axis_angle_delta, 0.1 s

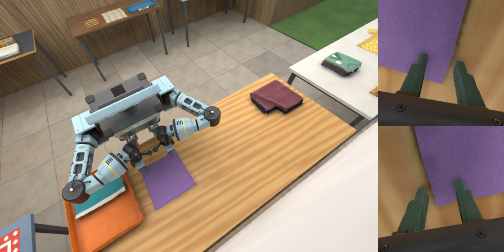R 322 -99 827, 13 0 -99, 99 0 13, 36. L 322 99 827, 13 0 -99, -99 0 -13, 36. Base. Camera 866 10 1874, -52 24 -82, 52 85 -8

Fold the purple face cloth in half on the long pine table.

right position: -0.6 0.0 0.0; rotation: 0.02 1.00 0.04 0.4
left position: -0.4 0.0 0.1; rotation: -0.02 1.00 0.05 0.5
